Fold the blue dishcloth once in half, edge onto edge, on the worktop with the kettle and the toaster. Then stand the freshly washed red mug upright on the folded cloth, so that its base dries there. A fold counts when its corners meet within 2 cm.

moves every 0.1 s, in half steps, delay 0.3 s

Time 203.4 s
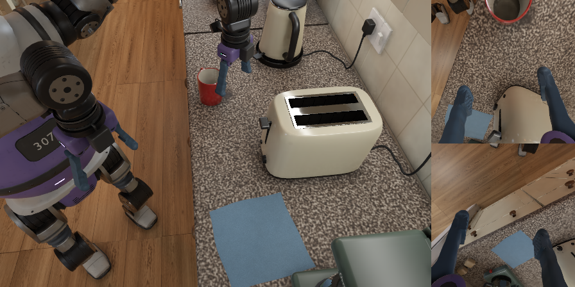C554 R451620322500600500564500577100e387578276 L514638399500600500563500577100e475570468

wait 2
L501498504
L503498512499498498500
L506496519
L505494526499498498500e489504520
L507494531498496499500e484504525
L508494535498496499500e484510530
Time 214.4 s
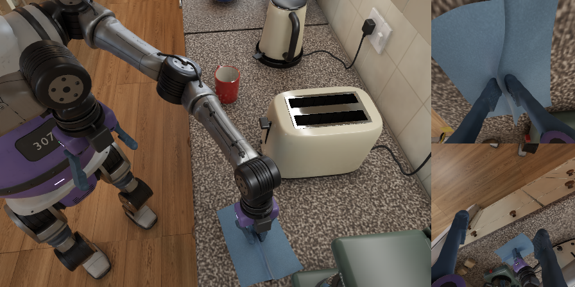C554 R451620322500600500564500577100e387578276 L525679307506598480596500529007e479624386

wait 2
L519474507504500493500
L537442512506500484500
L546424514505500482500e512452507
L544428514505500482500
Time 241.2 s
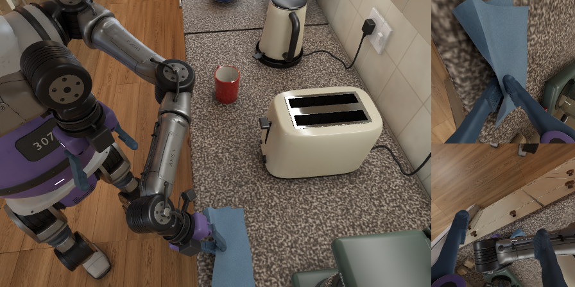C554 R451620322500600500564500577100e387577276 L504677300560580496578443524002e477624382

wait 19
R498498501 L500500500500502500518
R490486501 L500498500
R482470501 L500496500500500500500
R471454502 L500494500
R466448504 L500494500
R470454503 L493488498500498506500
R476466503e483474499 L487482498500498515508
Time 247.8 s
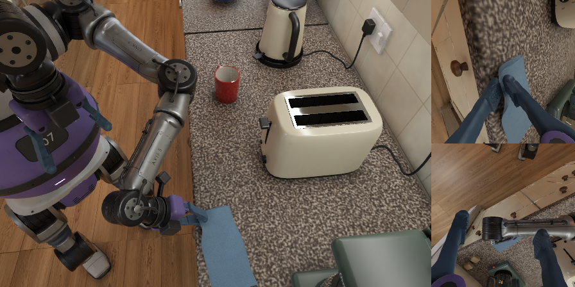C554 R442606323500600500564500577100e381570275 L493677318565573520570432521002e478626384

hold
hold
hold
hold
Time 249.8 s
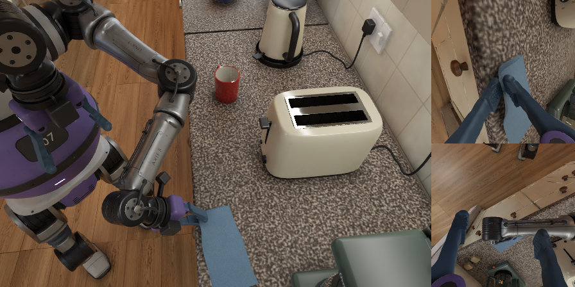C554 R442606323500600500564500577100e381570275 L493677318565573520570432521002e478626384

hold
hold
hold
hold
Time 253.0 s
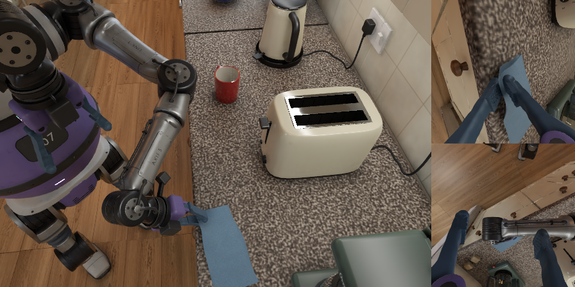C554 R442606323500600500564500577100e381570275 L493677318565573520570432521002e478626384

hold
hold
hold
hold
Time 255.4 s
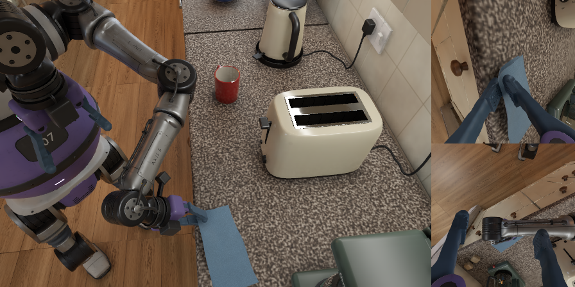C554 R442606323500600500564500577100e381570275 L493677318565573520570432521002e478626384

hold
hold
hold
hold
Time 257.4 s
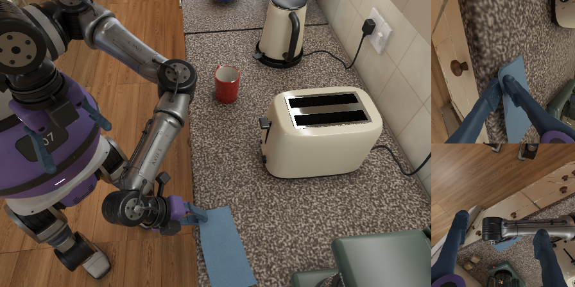C554 R442606323500600500564500577100e381570275 L493677318565573520570432521002e478626384

hold
hold
hold
hold
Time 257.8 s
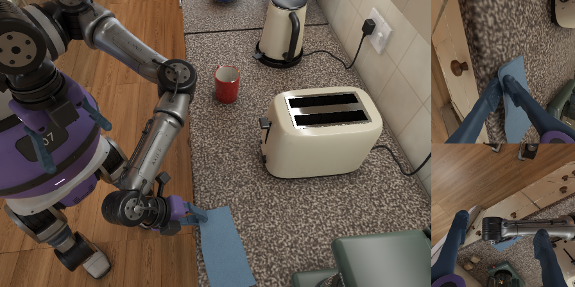C554 R442606323500600500564500577100e381570275 L493677318565573520570432521002e478626384

hold
hold
hold
hold
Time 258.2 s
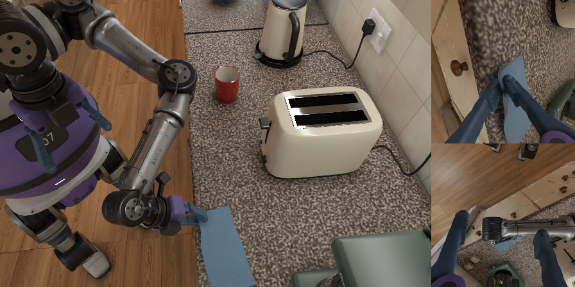C554 R442606323500600500564500577100e381570275 L493677318565573520570432521002e478626384

hold
hold
hold
hold
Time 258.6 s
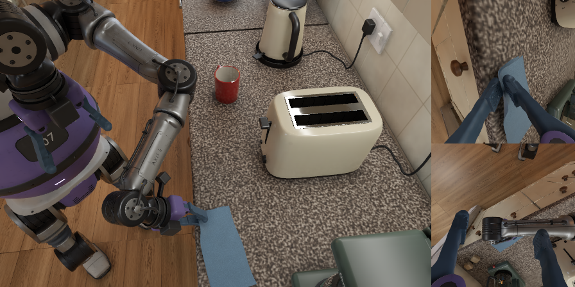C554 R442606323500600500564500577100e381570275 L493677318565573520570432521002e478626384

hold
hold
hold
hold
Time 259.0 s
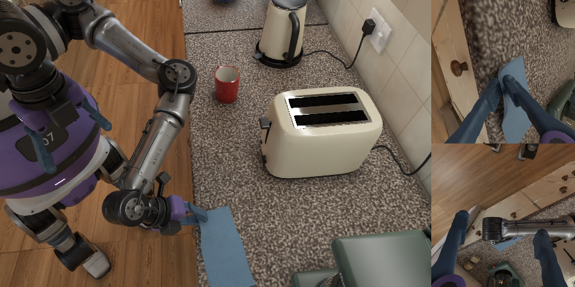C554 R442606323500600500564500577100e381570275 L493677318565573520570432521002e478626384

hold
L500498500500500500518
L500496500
L500494500
L498492501500500500511
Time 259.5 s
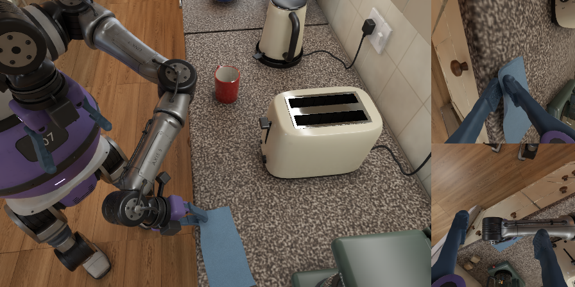C554 R442606323500600500564500577100e381570275 L493677318565573520570432521002e478626384

L489482499
L481474499501500502509e502474493
L484470511499502511500e515462508
L495470526495502520510e532456537
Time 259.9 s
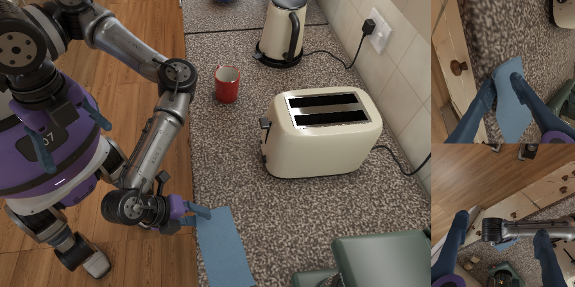C554 R442606323500600500564500577100e381570275 L493675318565573520570432521024e478625384

L512478547493504527500e544456564
L523486558491504532511e547462584
L529488562492504536500
L529486562492504536511
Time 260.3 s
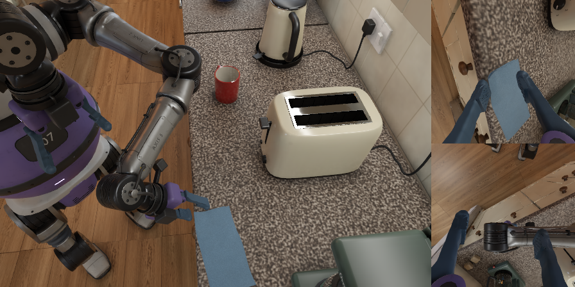C554 R442606323500600500564500577100e381569275 L491669322558580517577440521043e481618387

L527484563492504536500
L523484564494504535508
L521482571494504529500
L519482578494504523506
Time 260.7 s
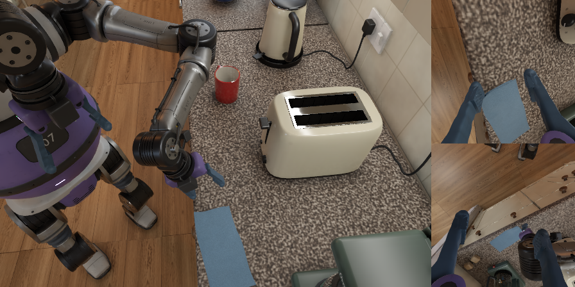C554 R442606323500600500564500577100e381570275 L496666335536593509590463522065e490613407

L517480587496502516500
L515476594499500511505
L510474597499500511500e489480597
L508474598498502509505
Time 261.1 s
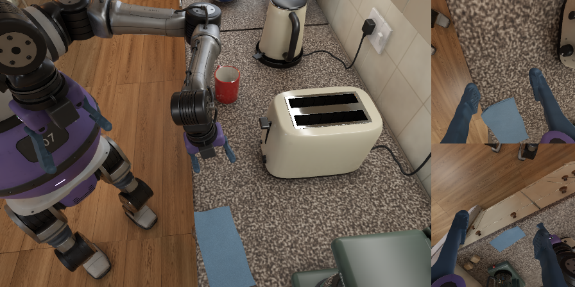C554 R442606323500600500564500577100e381570275 L501662352517599503596483520078e493613427

L508476598500502508500
L508476598501500510506
L508476598498500509500
L508476598498502509505
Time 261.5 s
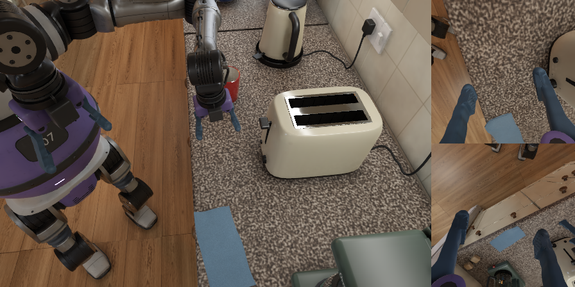C554 R442606323500600500564500577100e381569275 L503656373510599502598490519088e491610449

L508478598500502508500
L512478597500500508500
L515482600500500506500
L516484599
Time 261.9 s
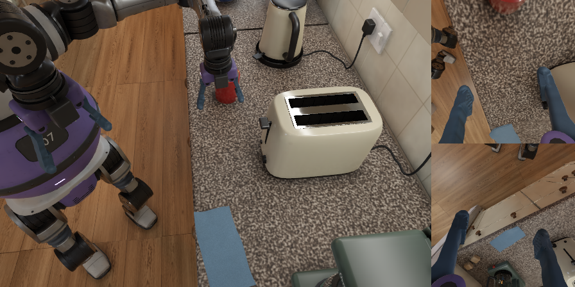C554 R442606323500600500564500577100e381570275 L505650395504600500598496518099e483608469

R500500500 L516488591
L517490578
L514494561
L510496541
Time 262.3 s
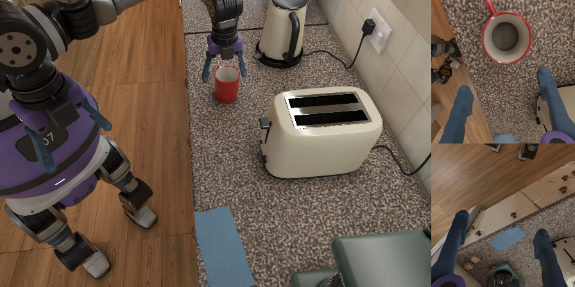C554 R442606323500600500564500577100e381570275 L508647417501600499598500518099e471605485

L506498521
hold
hold
hold
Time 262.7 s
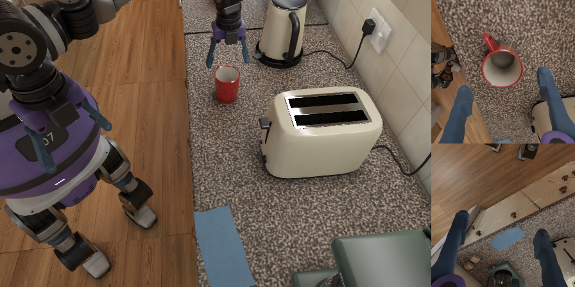C554 R442606323500600500564500577100e381570275 L511645428500600500598500518099e464604492

hold
L498516499
L497532497
L497542497
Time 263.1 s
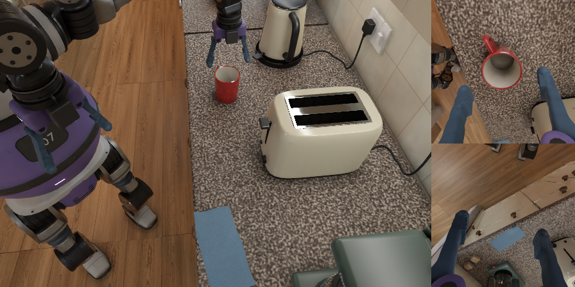C554 R442606323500600500564500577100e381570275 L511645429500600500598500518099e463604492

L499546498
L500546500
L500542500
L500542500
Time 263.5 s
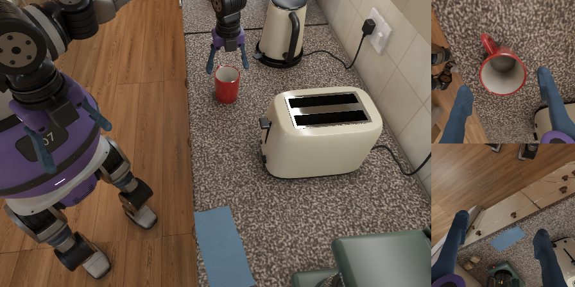C554 R442606323500600500564500577100e381570275 L510653428500600500598500518099e463604492

L500542500
L500538500
L500532500
L500518500
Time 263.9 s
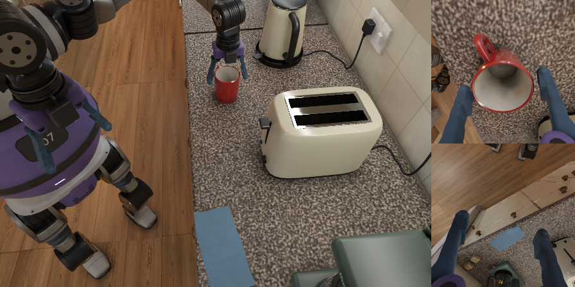C554 R442606323500600500564500577100e381570275 L510662428500600500598500518099e463604493

L500506500
hold
L500500500500500500466
hold
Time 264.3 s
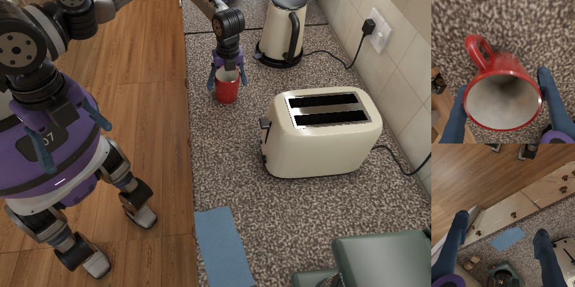C554 R442606323500600500564500577100e381570275 L510668428500600500598500518099e463604492

hold
hold
hold
hold
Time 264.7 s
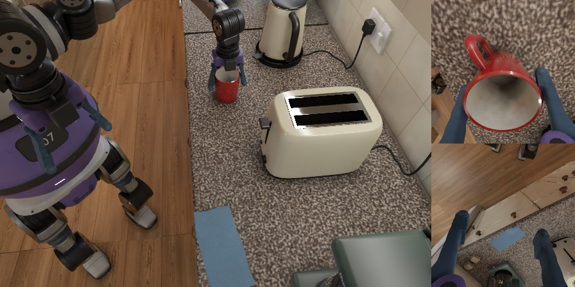C554 R442606323500600500564500577100e381570275 L510668428500600500598500518094e463604492

L500482500
L499460496
L495438483
L492428465
L488444437
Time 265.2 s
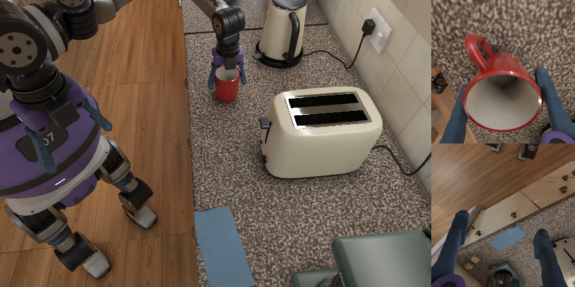C554 R442606323500600500564500577100e381570275 L510665428500600500598500518093e463604493

L485468413
L482484401e561508438
L481490399e560504433
L480492397
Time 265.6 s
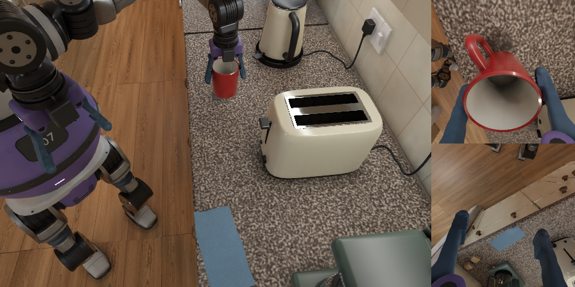C554 R442606323500600500564500577100e381570275 L508653418500600500598500518093e467605489

L479494398
L480494397
L481494399
L483494399
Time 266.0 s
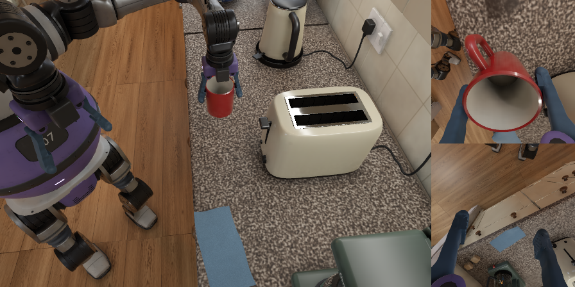C554 R442606323500600500564500577100e381570275 L504651395500600500598500518093e480607474

L487494398e530500404
L491494396e524494403
L497496397e517496401
L501498398e510498399
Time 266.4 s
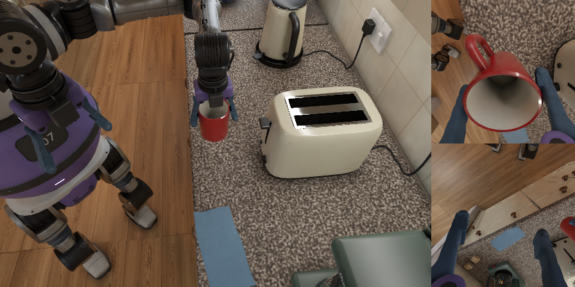C554 R442606323500600500564500577100e381569275 L500650373500600500598500518093e489609454

L505496396e503496397
L510496397e496494401
L512498399e489494399
L512498399e482494401
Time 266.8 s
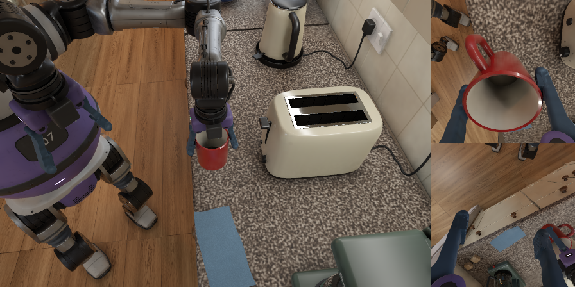C554 R442606323500600500564500577100e381569275 L499650350500600501598500518093e493608431

L512498397e474488395
L513498396
L515500400
L514508411
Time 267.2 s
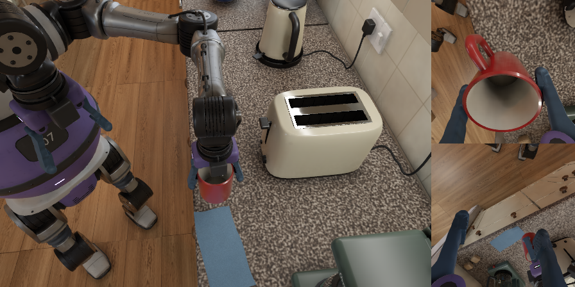C554 R442606323500600500564500577100e381569275 L502650327500600501598500518093e491607408

L512518426
L507538454
L505554480
L505556494
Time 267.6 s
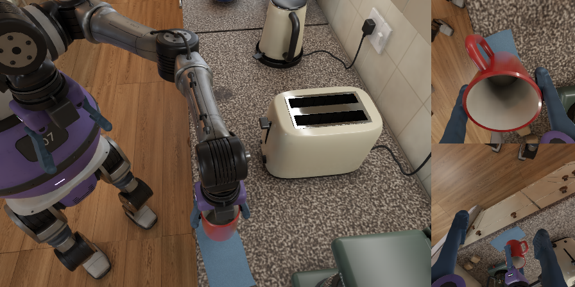C554 R442606323500600500564500577100e381569275 L504651306500600501598500518093e481604384

L502546499
L500534500
L501524502
L501512502
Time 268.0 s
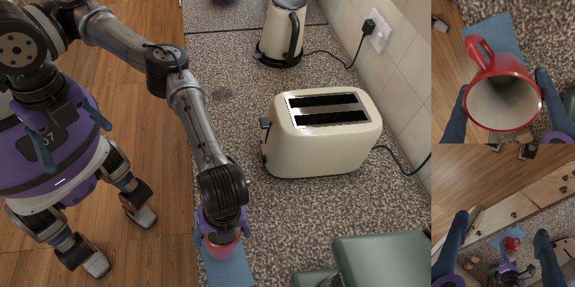C554 R442606323500600500564500577100e381569275 L505662302500600500598500518093e475609376

hold
hold
L500500500501500502510
hold
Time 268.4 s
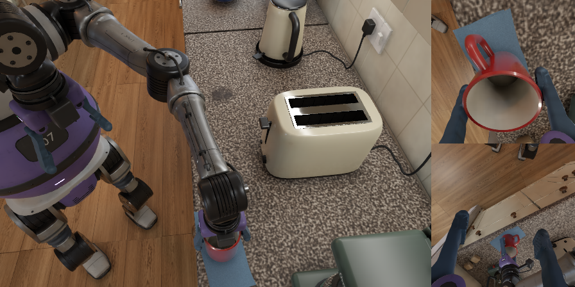C554 R442606323500600500564500577100e381570275 L505667302501600500598499518093e475612376

hold
hold
hold
hold
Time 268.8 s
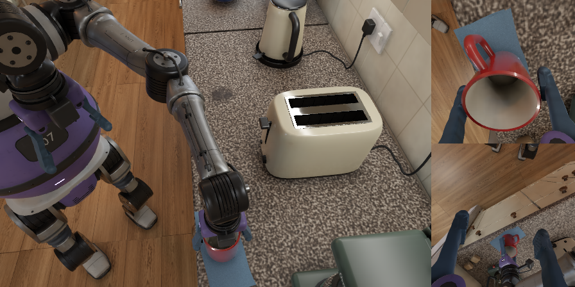C554 R442606323500600500564500577100e381570275 L505667302500600500598500518100e474612376

L500486500
L500468500
L500456500
L500450500
L500438500e502464499
L500428500e497456497
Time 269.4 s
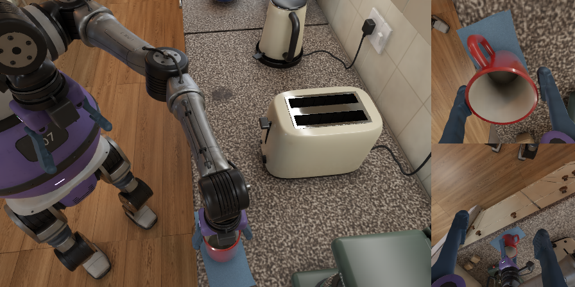C554 R442606323500600500564500577100e381570275 L505664302500600500598500518100e474610376

L498424501e493458496
L498430501e490462495
L500446500
L502460499
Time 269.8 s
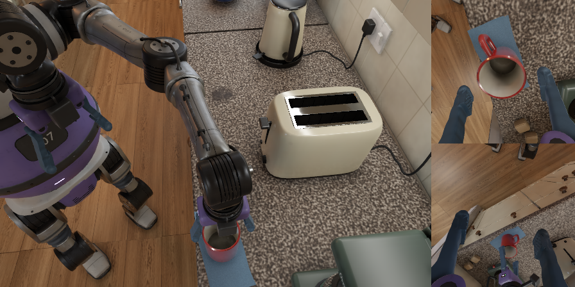C554 R442606323500600500564500577100e381569274 L505650302500600500598500518100e475603376

L499480498
L500494500
hold
hold
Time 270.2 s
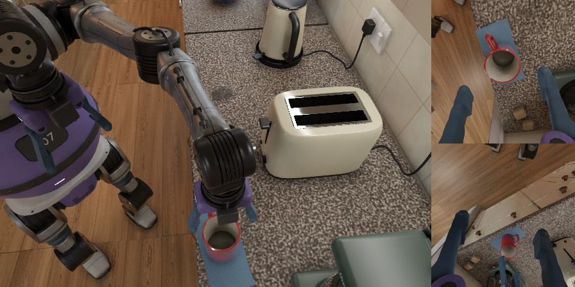C554 R442606323500600500564500577100e381569275 L505638302500600500598500518100e472596374

hold
hold
L500500500
hold
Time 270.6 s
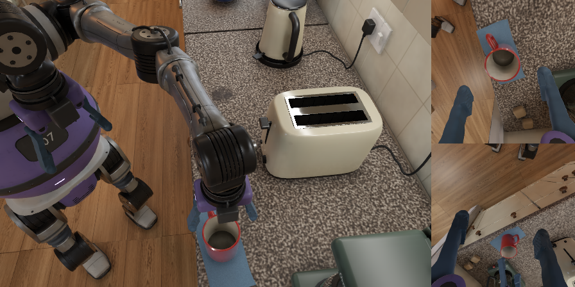C554 R442606323500600500564500577100e381569275 L505637302500600500598500518100e472596373

hold
hold
hold
hold
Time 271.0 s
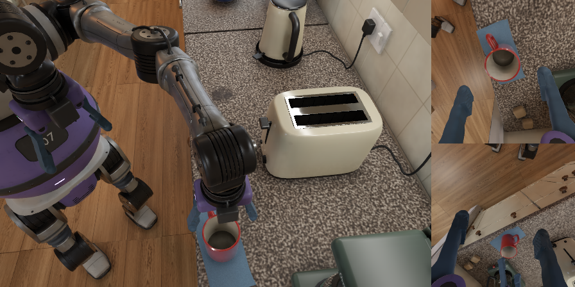C554 R442606323500600500564500577100e381569275 L505637302500600500598500518100e472596373

hold
hold
hold
hold
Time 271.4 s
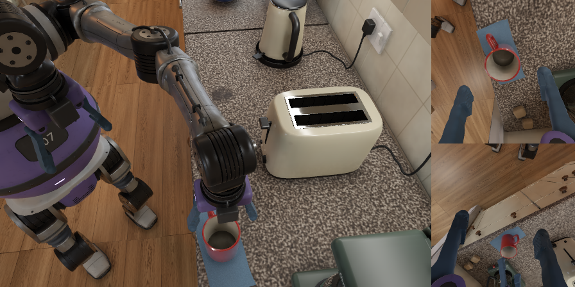C554 R442606323500600500564500577100e381569275 L505637302500600500598500518100e472596373

done
